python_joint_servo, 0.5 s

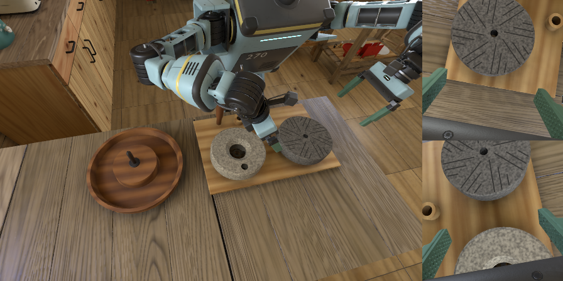R joints 130 51 -87 94 121 -79 134, 534 -198 154, 0 53 -85, 100 0 0, 110. L joints 143 31 -97 87 -54 75 -39, 535 68 191, -2 -44 -90, -100 6 -1, 110. Torso joints 382. Base. Camera 818 -470 634, -52 17 -84, 26 96 3
right.servo_j([2.271, 0.894, -1.513, 1.636, 2.110, -1.385, 2.333])
right.gripper.move(0.110)
left.servo_j([2.489, 0.540, -1.701, 1.526, -0.947, 1.302, -0.682])
left.gripper.move(0.110)
torso.move(0.382)
base.move(0.000, 0.000, 0.000)

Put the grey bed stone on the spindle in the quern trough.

right.servo_j([2.178, 0.825, -1.520, 1.678, 2.063, -1.234, 2.382])
left.servo_j([2.339, 0.616, -1.720, 1.649, -1.013, 1.068, -0.641])
